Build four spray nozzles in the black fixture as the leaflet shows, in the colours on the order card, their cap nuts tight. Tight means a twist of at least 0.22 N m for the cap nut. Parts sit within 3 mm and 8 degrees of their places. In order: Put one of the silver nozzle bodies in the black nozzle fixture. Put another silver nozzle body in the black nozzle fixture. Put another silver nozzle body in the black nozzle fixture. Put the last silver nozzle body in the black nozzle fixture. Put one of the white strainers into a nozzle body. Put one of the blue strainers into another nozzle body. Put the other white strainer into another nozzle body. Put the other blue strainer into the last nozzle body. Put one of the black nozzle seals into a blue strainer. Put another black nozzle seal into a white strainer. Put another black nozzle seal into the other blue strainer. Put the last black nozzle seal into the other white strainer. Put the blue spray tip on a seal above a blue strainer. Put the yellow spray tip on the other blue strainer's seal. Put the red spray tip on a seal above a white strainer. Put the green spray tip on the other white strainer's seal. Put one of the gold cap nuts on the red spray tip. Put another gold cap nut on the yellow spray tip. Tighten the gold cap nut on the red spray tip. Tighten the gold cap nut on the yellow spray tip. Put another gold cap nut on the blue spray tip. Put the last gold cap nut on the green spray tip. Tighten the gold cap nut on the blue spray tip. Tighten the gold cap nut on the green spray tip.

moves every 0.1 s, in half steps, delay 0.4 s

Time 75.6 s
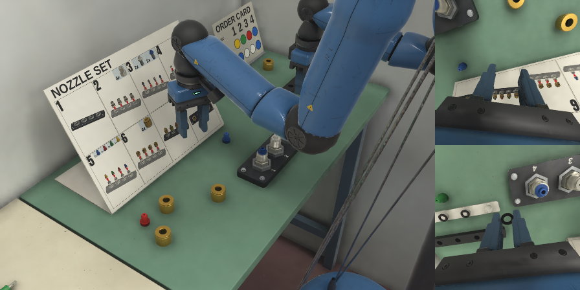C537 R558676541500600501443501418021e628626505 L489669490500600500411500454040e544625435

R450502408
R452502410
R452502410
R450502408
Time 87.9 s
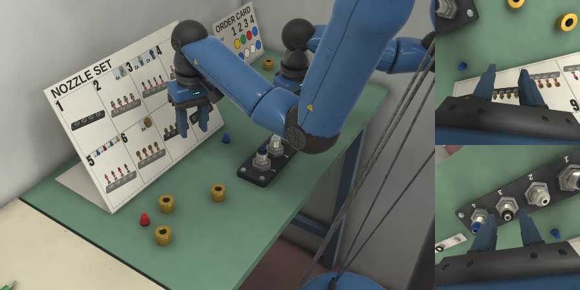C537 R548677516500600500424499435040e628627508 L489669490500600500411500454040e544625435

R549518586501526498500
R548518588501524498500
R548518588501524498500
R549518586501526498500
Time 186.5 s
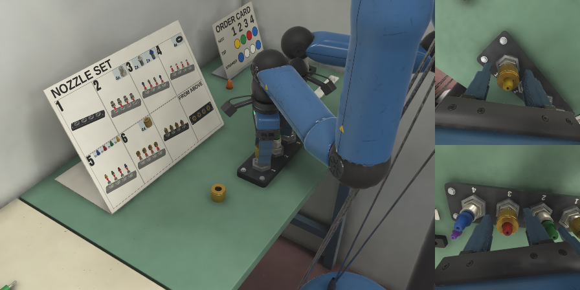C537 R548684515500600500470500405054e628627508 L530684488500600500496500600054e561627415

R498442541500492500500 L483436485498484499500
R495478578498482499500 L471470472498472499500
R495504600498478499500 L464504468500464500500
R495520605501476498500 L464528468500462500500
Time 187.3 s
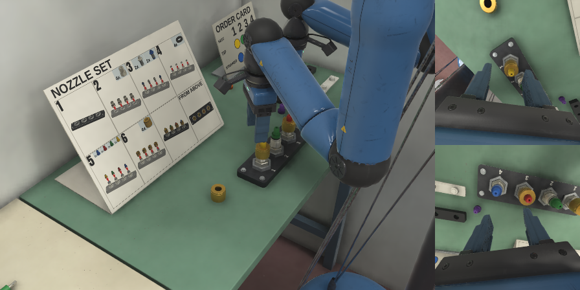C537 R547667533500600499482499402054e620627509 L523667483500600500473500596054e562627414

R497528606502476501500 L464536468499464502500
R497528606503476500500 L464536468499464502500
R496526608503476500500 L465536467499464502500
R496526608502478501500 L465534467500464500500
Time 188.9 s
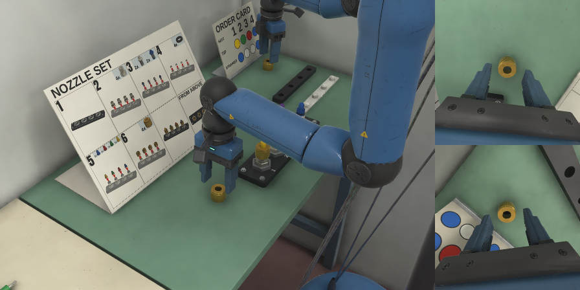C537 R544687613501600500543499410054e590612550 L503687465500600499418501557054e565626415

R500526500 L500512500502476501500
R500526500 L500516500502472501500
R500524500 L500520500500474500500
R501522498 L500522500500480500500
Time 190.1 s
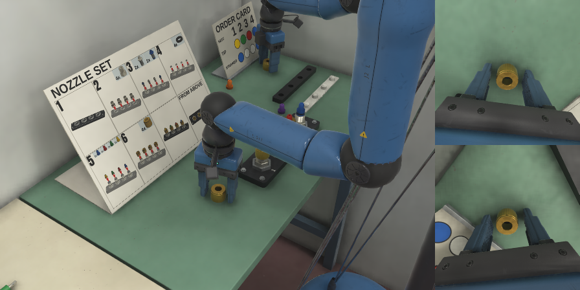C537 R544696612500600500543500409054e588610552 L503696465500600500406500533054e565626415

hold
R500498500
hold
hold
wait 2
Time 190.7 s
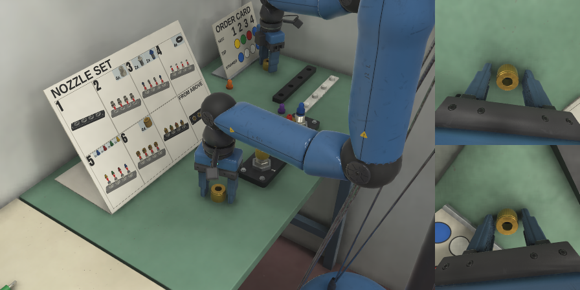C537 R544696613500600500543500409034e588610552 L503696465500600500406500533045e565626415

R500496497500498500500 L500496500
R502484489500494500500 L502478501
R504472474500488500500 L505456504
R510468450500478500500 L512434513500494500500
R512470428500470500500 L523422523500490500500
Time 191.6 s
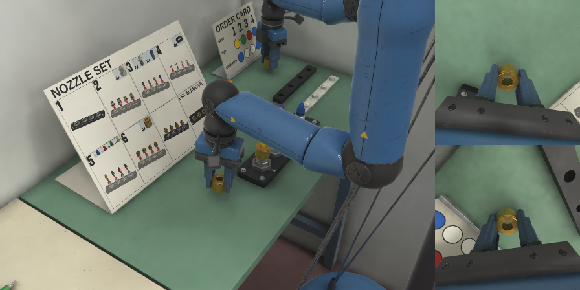C537 R545690605500600501554500416033e595618540 L505685467499600500405500531032e566626414

R512476420498464499500 L561472573501472498500
R512476420500464500500 L564474572501472498500
R513474421500464500500 L564476570501472498500
R513474421498464499500 L559482566501474498500
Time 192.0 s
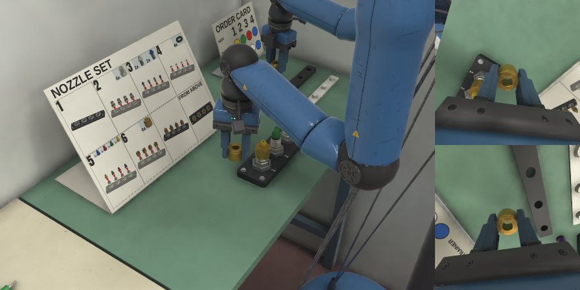C537 R548684587500600501574500433033e603624526 L516672479500600499401500515032e562627415

R512474420497464500500 L544502547501480498500
R512476420499464502500 L523522525
R512476420500466500500 L509518511500496500500
R512474420498466499500 L502506501500498500500
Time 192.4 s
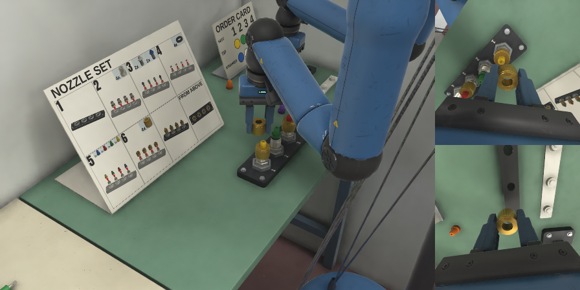C537 R551678569500600501590500456033e612626515 L530667494500600500400500494032e557627423

R512474420498464499500
R512476420500464500500
R512476423499466502500
R512482428497468500500
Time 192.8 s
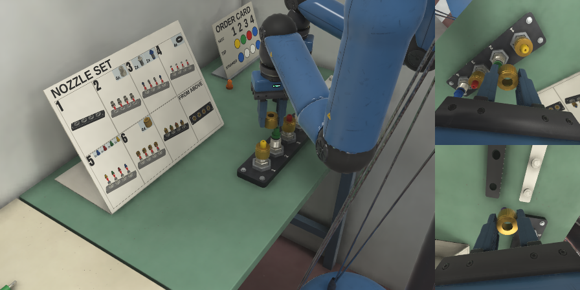C537 R554673552500600501598500482033e621627508 L535670499500600500401500486032e557627424

R508504448498476499500
R502524470498486499500
R501520487
R500506497
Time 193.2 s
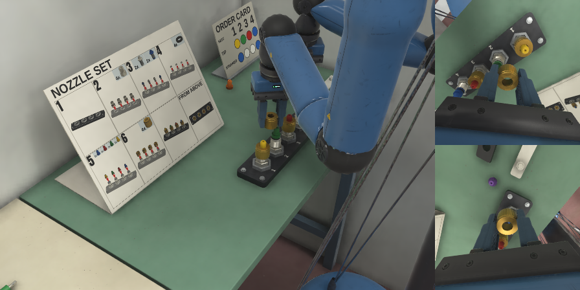C537 R557667534499600501600500509033e630626505 L534670499500600500401500487032e557627424

hold
hold
R500508500
R500518500
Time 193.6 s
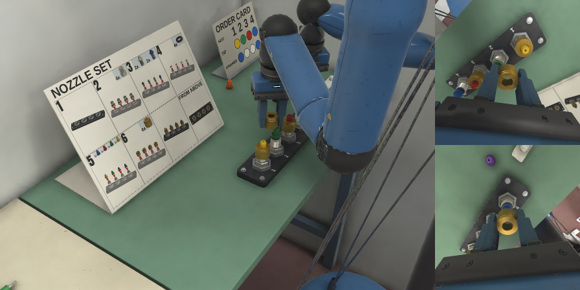C537 R558671529500600500598500518033e633626505 L534670499500600500401500487032e557627424

R500524500
R500526500
R498528499
R500530500
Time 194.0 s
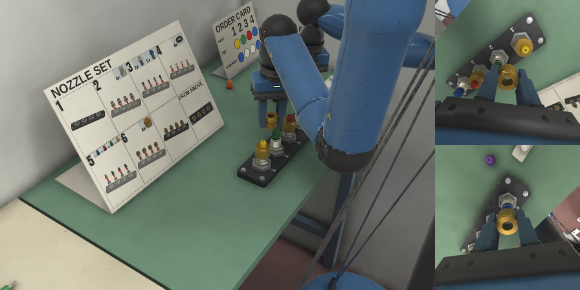C537 R557672529500600500598500518033e633626505 L534670499500600500401500487032e557627424

R500530500
R500526500
R501514498
R500504500
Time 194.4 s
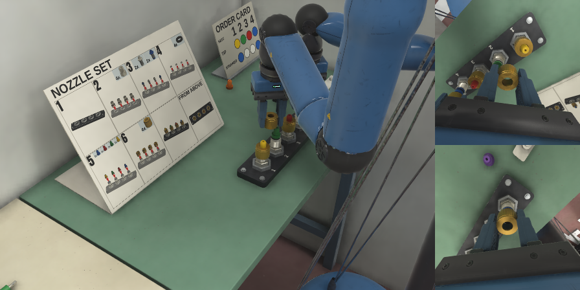C537 R557678529500600500598500518033e633626505 L534670499500600500401500487032e557627424

hold
hold
L510500506500498500500
R500502500 L519502512500494500500
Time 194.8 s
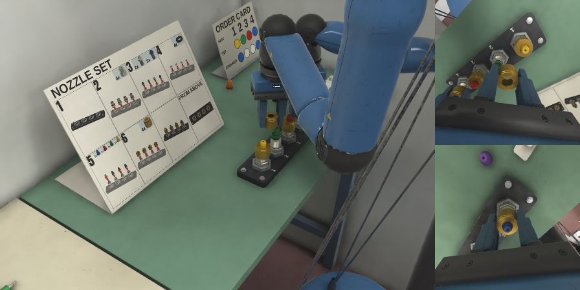C537 R557682529500600501598500518033e634626505 L534670499500600500401500487032e557627424

L521502513500494500500
L518502513500496500500
L512500508
hold
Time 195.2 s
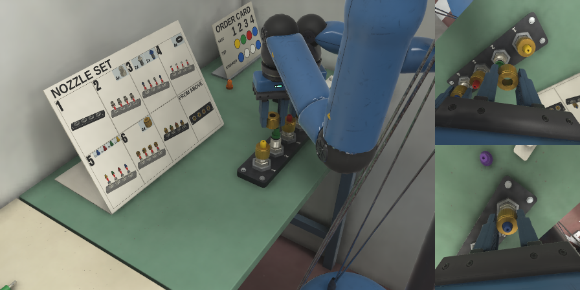C537 R557682529500600500598500518033e634626505 L537670500500600500401500484032e557627425

hold
hold
hold
hold
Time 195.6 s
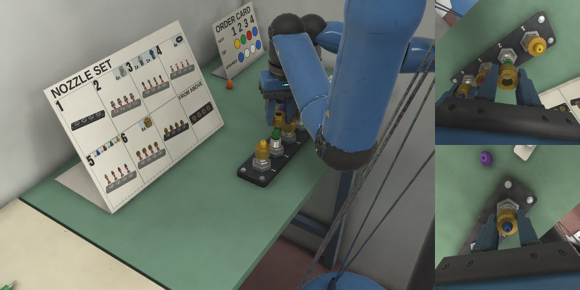C537 R557682529500600500598500518033e634626505 L539670502500600500402500483032e557627425

L499500502
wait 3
L500508500500498500500
L498518499
L498524499
L500524500501500498500
L500528500
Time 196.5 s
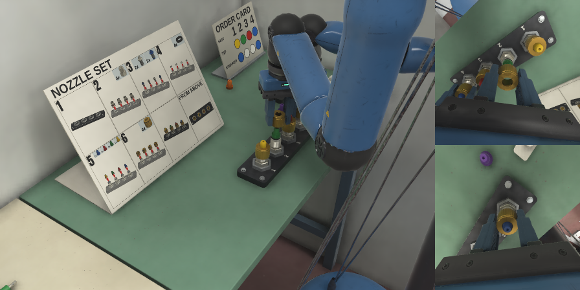C537 R557682529500600500598500518033e634626505 L539671502500600500402500482032e557627425

L500532500
L500530500
L500526500
L500516500
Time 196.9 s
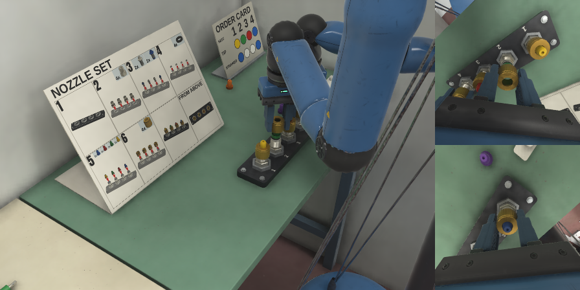C537 R557682529500600500598500518033e634626505 L539676502500600500402500482032e557627424

L500504500
hold
hold
R500502500499546502500 L500500500498546499500
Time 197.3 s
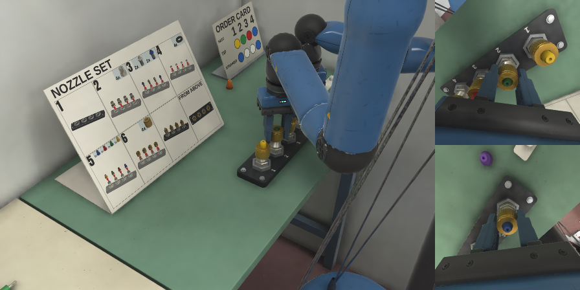C537 R557682529500600500598500518033e634626505 L539683502500600500402500482032e557627424

R500502500499592502500 L500500500500592500500
R500502500500608500500 L500500500500606500500
R500502500500608500500 L500500500500606500500
R500502500500610500500 L500500500500608500500
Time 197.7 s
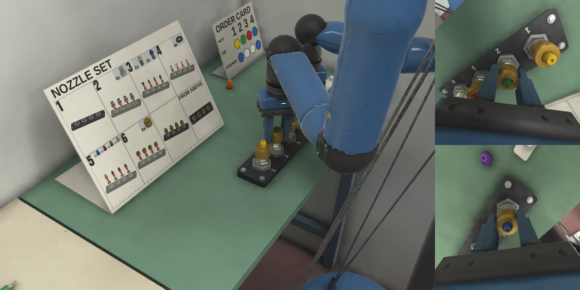C537 R557682529500600500600500504033e634626505 L539683502501600500400500496032e557627424

R500502500500610500500 L500500500500608500500
R500502500500610500500 L500500500500608500500
R500502500499610502500 L500500500501608498500
R500502500499610502500 L501500498501608498500
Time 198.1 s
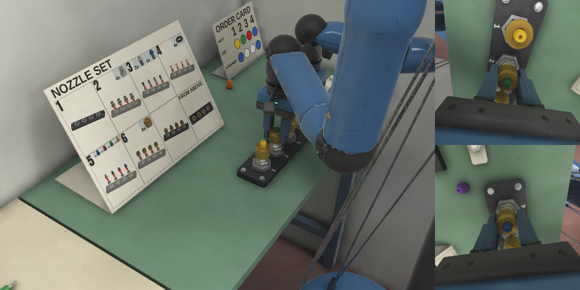C537 R557683529500600500571500429033e634626505 L539683502500600500429500570032e557627424

R500502500500610500500 L501500498500608500500
R500502500500610500500 L501500498500608500500
R500502500500602500500 L501500498498600499500
R500500500500564500500 L501500498498562499500
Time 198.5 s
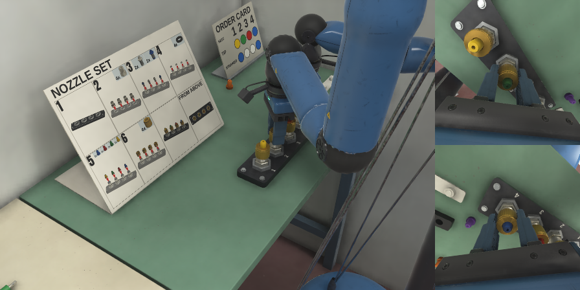C537 R557683529500600500495500400033e634626505 L539683502500600500504500600032e557627424

R500500500500524500500
hold
L500500497500500500500
hold
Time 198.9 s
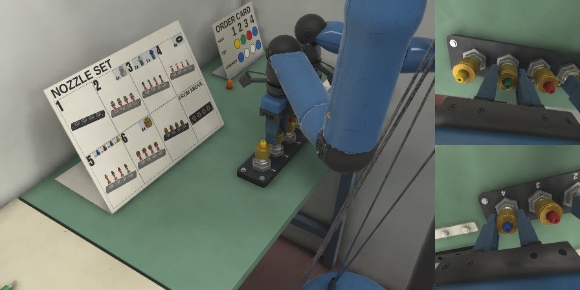C537 R557683529500600500433500425033e633626505 L539683502500600500565500576032e557627424

R498502499500500500514 L501500498498500499514
R498502499500500500509 L501500498498500499510
hold
hold
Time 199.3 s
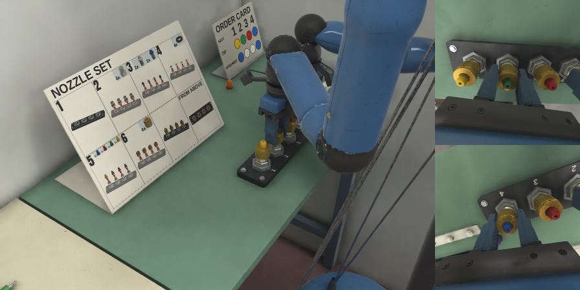C537 R557683529500600500432500427033e633626505 L539683502500600500567500575032e557627424

hold
hold
R502498501500492500500 L500500500500492500500
R502498501500454500500 L499500502500452500500
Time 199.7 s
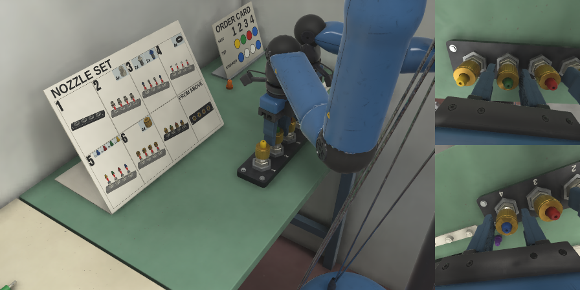C537 R557683529500600500432500427042e633626505 L539683502501600500567500574042e557627424

R500500500500412500500 L499500502500412500500
R500500500500394500500 L500500500500394500500
R500500500502392501500 L500500500499390502500
R500500500502392501500 L500498500499392502500
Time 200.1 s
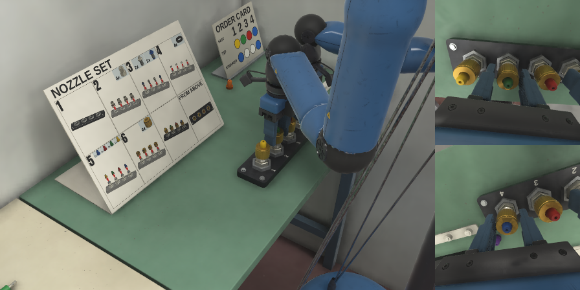C537 R557683529500600500444500417042e633626505 L539683502501600500554500584042e557627424

R501500498500392500500 L500498500500392500500
R500498500500390500500 L500500500500390500500
R500498500500390500500 L500500500500390500500
R500500500500390500500 L500500500500392500500
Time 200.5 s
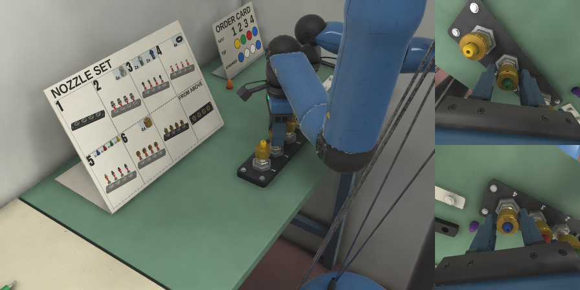C537 R557683529500600500522500402042e634626505 L539683502500600500475500597042e557627424

R500500500500392500500 L500500500500392500500
R500500500500392500500 L500500500498390499500
R500498500500390500500 L500498500498390499500
R500498500500390500500 L500498500500392500500
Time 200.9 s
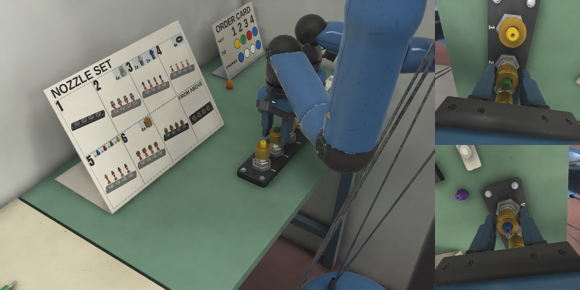C537 R557683529500600500587500451042e634626505 L539683502500600500412500547042e557627424

R500500500500392500500 L500500500500392500500
R500500500500392500500 L501500498500390500500
R500500500500398500500 L500498500500398500500
R500500500500436500500 L500500500500438500500
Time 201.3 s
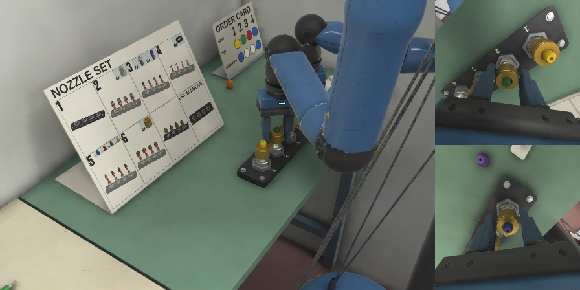C537 R557683529500600500595500532042e633626505 L539683502501600500406500465042e557627424

L500500500500478500500
hold
hold
R501498498500500500482 L500500500500502500481
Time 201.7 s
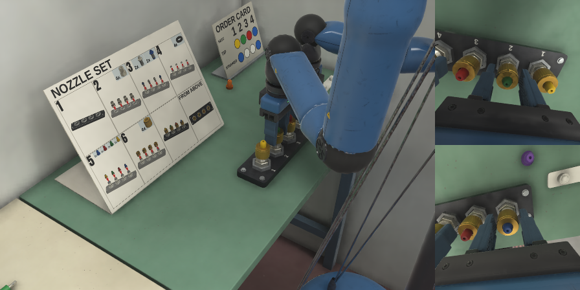C537 R557683529500600500553500585042e633626505 L539683502500600500449500414042e557627424

hold
R500500500
hold
hold
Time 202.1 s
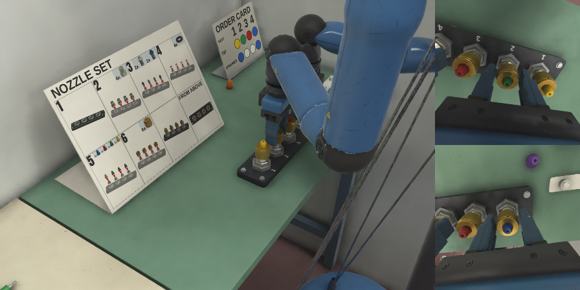C537 R557683529500600500552500586042e633626505 L539683502500600500450500413042e557627424

hold
R500500500500508500500 L500500500500508500500
R500500500500546500500 L500500500500546500500
R500500500500588500500 L500500500500586500500
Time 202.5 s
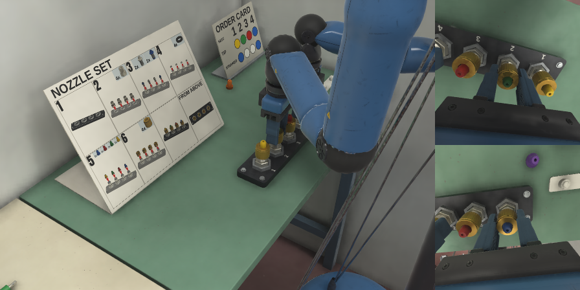C537 R557683529500600500552500586033e633626505 L539683502500600500450500413033e557627424

R500500500500606500500 L500500500500606500500
R500500500500608500500 L500500500500608500500
R500500500500610500500 L500500500500608500500
R500500500500610500500 L500500500500610500500
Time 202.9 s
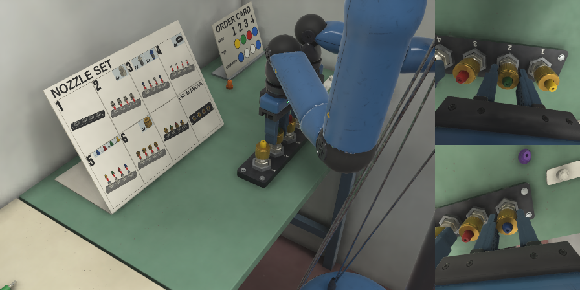C537 R557683529500600500578500563033e633626505 L539683502500600500424500435033e557627424

R500500500500608500500 L500500500500610500500
R498500499501608498500 L498500499500608500500
R498500499500610500500 L498500499500610500500
R500500500500610500500 L498500499500610500500
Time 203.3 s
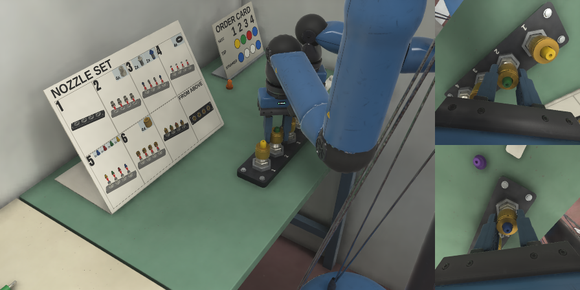C537 R558683529499600500599500484033e634626505 L539683502500600500401500513033e557627424

R500500500500610500500 L498500499500608500500
R500500500500608500500 L498500499500608500500
R499500502500608500500 L498500499500610500500
R499500502498610499500 L498500499500610500500
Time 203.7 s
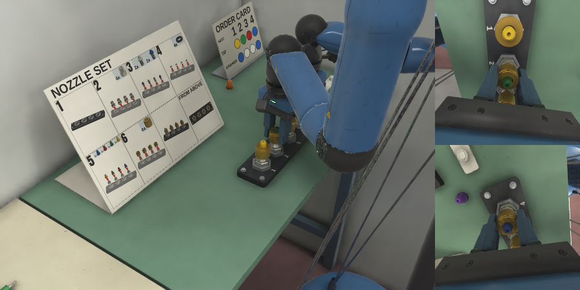C537 R558683529499600500554500416033e634626505 L539683502500600500444500583033e557627424

R498500499500610500500 L499500502500608500500
R498500499500602500500 L499500502500602500500
R500500500500562500500 L499500502500564500500
hold
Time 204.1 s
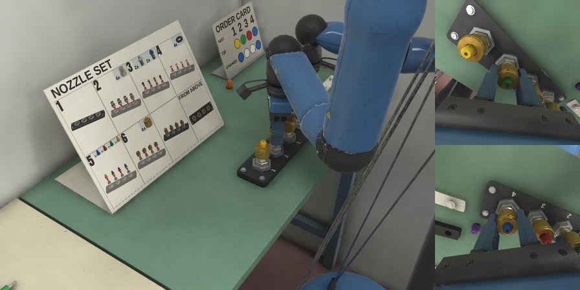C537 R558683529500600500474500403033e634626505 L539683502501600500523500597033e557627424

R500500500500504500500
hold
hold
R497500500500500500514 L499500502502500501514
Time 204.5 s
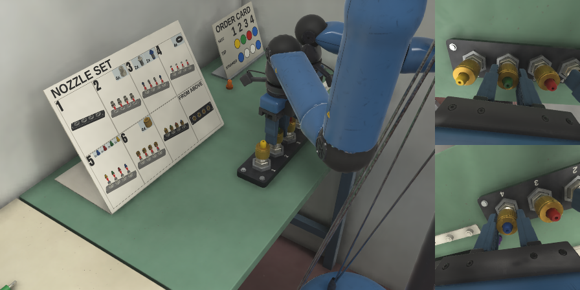C537 R558683529500600500432500427033e634626505 L539683502501600499566500575033e557627425

R497500500500500500509 L499500502502500501509
hold
hold
hold
R500500500
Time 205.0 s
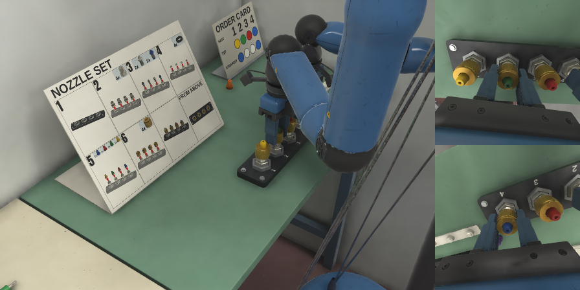C537 R558683529500600500432500427033e634626505 L539683502500600500566500575033e557627424

R503500500500492500500 L501500498500492500500
R503500500500452500500 L501498498500454500500
R500498500500412500500 L501498498500414500500
R500498500500396500500 L500500500500394500500
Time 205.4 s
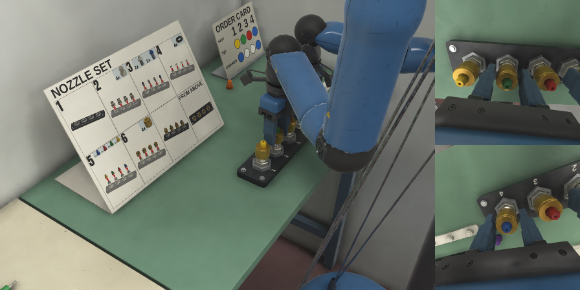C537 R557683529500600500432500427042e633626505 L539683502500600500566500575042e557627424

R500500500500392500500 L500500500500390500500
R500500500500390500500 L500500500500390500500
R500500500500390500500 L500500500500392500500
R500500500500392500500 L500500500498392499500
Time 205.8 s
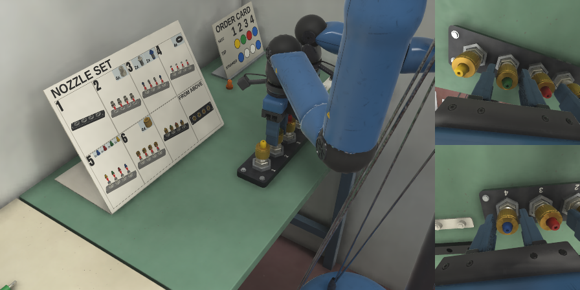C537 R557683529500600500471500404042e634626505 L539683502500600500527500596042e557627424

R500500500500392500500 L500500500498390499500
R500500500500390500500 L500500500500390500500
R500500500500390500500 L500500500500392500500
R500498500500392500500 L500500500500392500500
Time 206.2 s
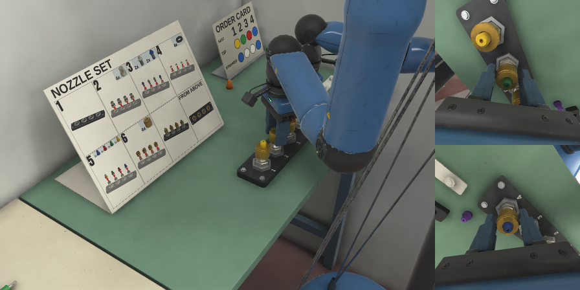C537 R557683529500600500551500414042e634626505 L539683502500600500447500585042e557627424

R500498500500392500500 L500498500499390502500
R500500500500390500500 L501498498500390500500
R501500498500390500500 L500500500500392500500
R501500498500392500500 L500500500498392499500
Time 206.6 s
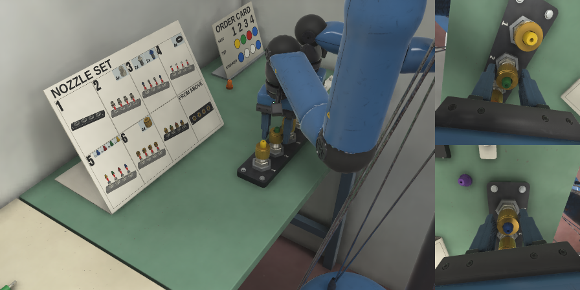C537 R557683529500600500598500481042e633626505 L539683502501600500401501517042e557627424

R500500500500400500500 L500500500500398500500
R500500500500436500500 L500500500500438500500
L500500500500480500500
L500500500500496500500
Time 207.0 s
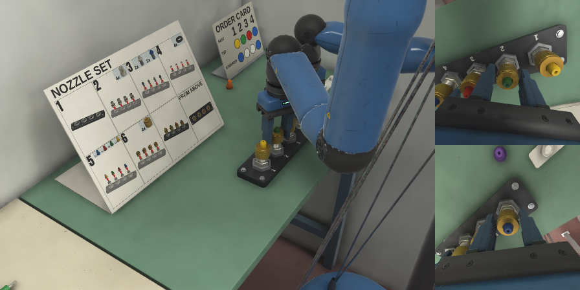C537 R557683529500600500580500560042e633626505 L539683502500600500421500438042e557627425

hold
hold
R500500500500500500482 L500498500500502500482
hold
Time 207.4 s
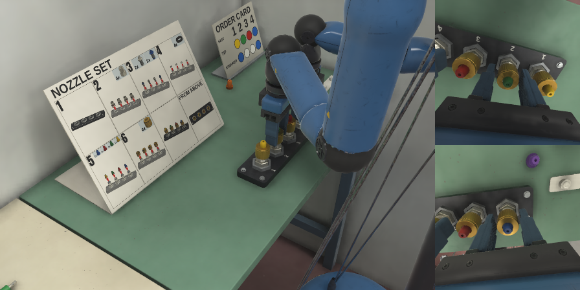C537 R557683529500600500552500586042e633626505 L539683502500600500451500413042e557627424

L500500500500500500500
hold
hold
hold
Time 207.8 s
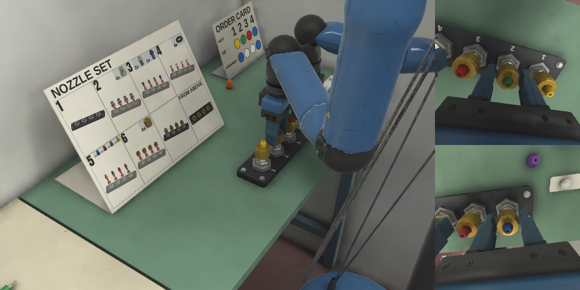C537 R557683529500600500552500586041e633626505 L539683502500600500450500413042e557627424

R500498500499508502500 L500500500500508500500
R500498500500546500500 L500500500500546500500
R500498500500588500500 L500500500500588500500
R500498500500606500500 L500500500500606500500
